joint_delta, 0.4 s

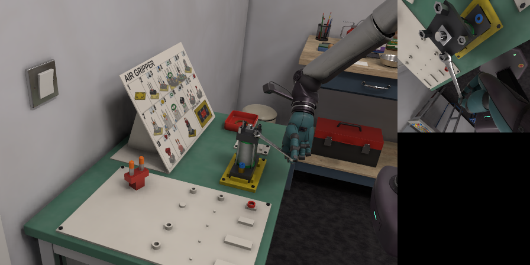R joints 30 19 4 119 38 73 27, 363 37 121, -19 97 -14, 14 -11 -98, 0, tips 15 41 124, 16 54 125, 6 45 63, -10 43 56, -22 42 51. Torso joints 634. Base. Camera 344 881 588, 27 -85 -46, -94 -33 6

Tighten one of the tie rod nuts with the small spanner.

R498480497479460574532500t501512496i502488495m500500500r500499500l500500500 B500500500
